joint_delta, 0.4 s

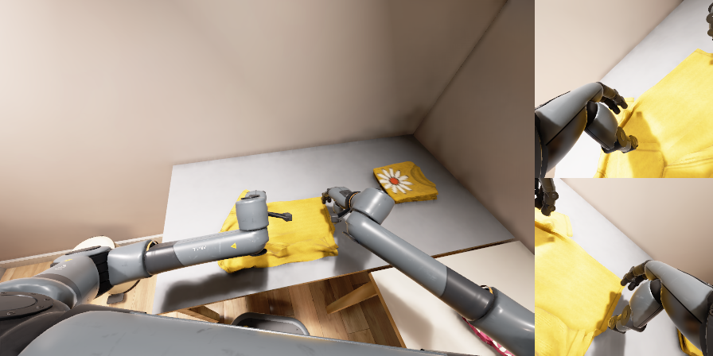R joints 9 52 -44 119 18 -56 43, 499 -175 872, -1 -1 -100, 96 28 -1, 65, tips 17 7 124, 27 87 125, 6 89 124, -16 88 121. L joints 21 38 -65 117 -2 -84 84, 461 67 872, -1 -1 -100, -99 -16 1, 56, tips 17 -12 123, 27 -84 125, 6 -84 124, -16 -83 121. Torso joints 737. Base. Camera 126 8 1486, 62 7 -78, 11 -99 0

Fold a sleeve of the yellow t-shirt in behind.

R539490503457533511476493t500503500i500496500m500495500r500495500 L509535546479541544471490t500496500i500505500m500505500r500504500 B500500500
